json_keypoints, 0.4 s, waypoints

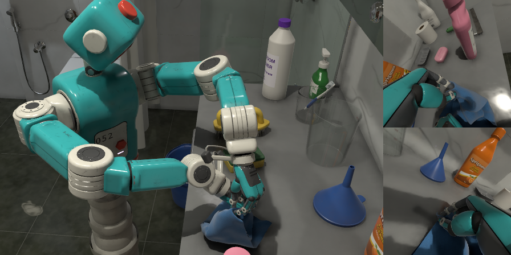R 428 137 34, -5 42 -91, 92 38 12, 0, tips 9 28 80, 11 36 81, 4 30 42, -7 28 37, -14 28 34. L 474 42 125, -18 -27 -95, -98 0 18, 0, tips 8 -26 81, 11 -36 82, 4 -30 42, -6 -28 37, -14 -28 34. Camera 789 -336 654, -62 53 -58, 65 76 1
{"right": {"points": [434.8, 86.6, 143.1, 419.3, 133.1, 33.1, 437.6, 140.8, 35.6], "thumb": [8.9, 27.7, 80.4], "index": [11.1, 35.7, 81.5], "middle": [4.3, 29.7, 41.7], "ring": [-6.7, 28.3, 37.1], "little": [-14.2, 27.7, 33.9]}, "left": {"points": [495.1, 73.4, 238.3, 463.8, 41.6, 126.4, 483.5, 41.6, 122.7], "thumb": [7.7, -26.0, 81.4], "index": [11.1, -35.7, 81.7], "middle": [4.2, -29.5, 41.8], "ring": [-6.2, -28.0, 37.0], "little": [-14.1, -27.8, 33.9]}}

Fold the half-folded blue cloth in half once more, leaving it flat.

{"right": {"points": [433.4, 86.4, 140.3, 419.8, 132.5, 29.9, 438.3, 139.7, 32.4], "thumb": [11.0, 36.7, 76.5], "index": [12.4, 26.1, 76.7], "ring": [-7.1, 27.7, 37.5], "little": [-13.9, 27.7, 34.0]}, "left": {"points": [495.2, 73.3, 238.2, 463.9, 41.5, 126.3, 483.6, 41.5, 122.7], "thumb": [11.5, -38.9, 76.3], "index": [12.5, -25.6, 77.4], "middle": [4.1, -29.6, 41.8], "ring": [-6.3, -27.6, 37.3], "little": [-13.9, -27.8, 34.0]}}
